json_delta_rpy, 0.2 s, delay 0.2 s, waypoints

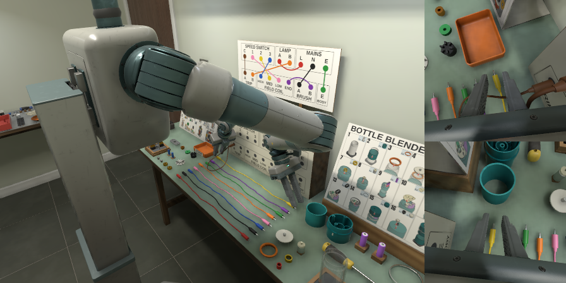R 570 -210 863, 0 -50 -87, -100 1 0, 27. L 574 322 864, 9 49 -86, 98 -19 0, 30. Camera -159 -741 1592, 49 74 -45, 81 -58 -7

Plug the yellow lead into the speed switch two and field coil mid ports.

{"right": {"position": {"x": 1.3, "y": 5.0, "z": -9.3}}, "left": {"position": {"x": 0.5, "y": -3.5, "z": -4.7}, "rotation": {"roll": 0.0, "pitch": 0.0, "yaw": 2.6}}}
